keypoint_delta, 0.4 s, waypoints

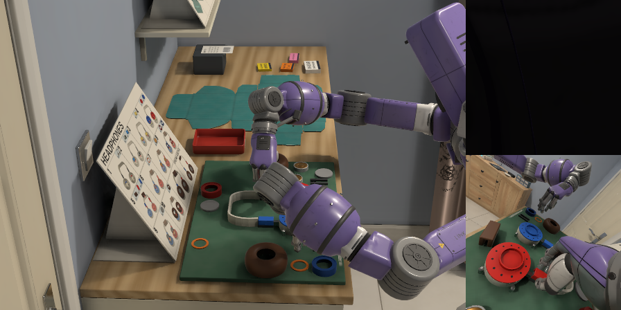R 64 941 1522, 0 100 -4, -13 -4 -99, 13, tips 15 31 124, 24 59 125, 7 60 125, -10 43 55. L 124 910 1253, 0 100 0, -45 0 -89, 31, tips 15 -24 124, 24 -70 125, 6 -70 125, -10 -41 66. Base. Camera 988, -1 48 87, 100 3 0

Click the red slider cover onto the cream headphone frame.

R499499500499499487501500514t501513496i499494498m499494497r500500500 L500500500498500496502500504t500500500m500500500r500500500 B500500500
